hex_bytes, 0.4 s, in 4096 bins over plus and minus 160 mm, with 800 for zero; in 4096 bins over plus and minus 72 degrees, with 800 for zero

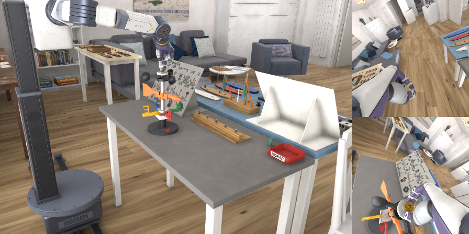R -65 279 1382, 0 100 -1, 15 1 99, 21, tips 15 29 124, 23 64 125, 6 65 126, -10 42 57, -21 41 51. L -536 86 2114, 11 99 -9, -62 0 -78, 0, tips 15 -38 125, 16 -56 126, 6 -44 74, -10 -40 66, -22 -39 59. Base. Camera 598, 0 36 93, 100 0 0

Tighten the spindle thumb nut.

80980080C8067FFB81EF78008008008008008008008008007FF80D7F4800800800800800800800800800FEC800800800800800800800800800800800800800800800800800800
